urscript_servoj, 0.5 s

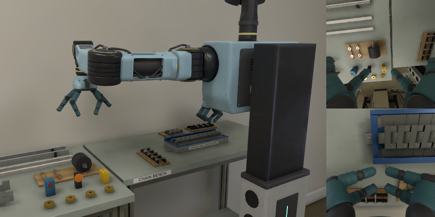R joints 68 48 -85 108 73 -85 -29, 433 -170 72, -1 0 -100, 1 100 0, 14, tips 19 -15 109, 19 15 109, -19 15 110, -19 -15 109. L joints 89 96 -82 109 -88 97 -83, 372 474 221, 0 0 -100, -11 -99 0, 112, tips 19 92 115, 19 -91 115, -19 -32 131, -19 31 132. Torso joints 766. Base. Camera -739 828 483, 83 -51 -22, -52 -85 1
servoj([1.1928, 0.8359, -1.4755, 1.8875, 1.2825, -1.4748, -0.5070]) # right
rq_move(223) # right
set_thumb([0.019, -0.015, 0.109]) # right
set_index([0.019, 0.015, 0.109]) # right
set_middle([-0.019, 0.015, 0.110]) # right
set_ring([-0.019, -0.015, 0.109]) # right
servoj([1.5515, 1.6766, -1.4329, 1.8965, -1.5329, 1.6846, -1.4544]) # left
rq_move(0) # left
set_thumb([0.019, 0.092, 0.115]) # left
set_index([0.019, -0.091, 0.115]) # left
set_middle([-0.019, -0.032, 0.131]) # left
set_ring([-0.019, 0.031, 0.132]) # left
set_torso([0.766])
set_base([0.000, 0.000, 0.0000])

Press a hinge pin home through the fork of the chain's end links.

servoj([1.2142, 0.6452, -1.4492, 1.4150, 1.3082, -1.4316, -0.7799]) # right
servoj([1.5521, 1.6773, -1.4322, 1.8963, -1.5316, 1.6859, -1.4550]) # left
set_ring([-0.019, 0.031, 0.131]) # left
set_base([0.000, 0.000, 0.0002])
